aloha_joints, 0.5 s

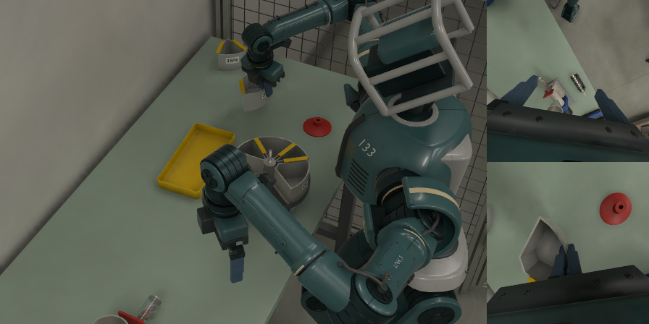R joints 96 92 -101 120 82 -99 -21, 300 -452 98, -16 -19 -97, -77 64 0, 4. L joints 131 58 -100 99 -64 110 -116, 401 298 347, 0 0 -100, -33 94 0, 110. Torso joints 401. Base. Camera 380 1124 1390, -1 -71 -71, -100 0 1
[2.283, 1.009, -1.747, 1.735, -1.115, 1.926, -2.026, 1.00, 1.675, 1.599, -1.764, 2.101, 1.431, -1.730, -0.373, 0.03, 0.401, 0.000, 0.000, 0.000]

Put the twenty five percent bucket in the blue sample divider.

[2.284, 1.010, -1.747, 1.736, -1.115, 1.927, -2.026, 1.00, 1.803, 1.342, -1.634, 2.055, 1.803, -1.922, 0.454, 0.00, 0.400, 0.000, 0.000, 0.000]
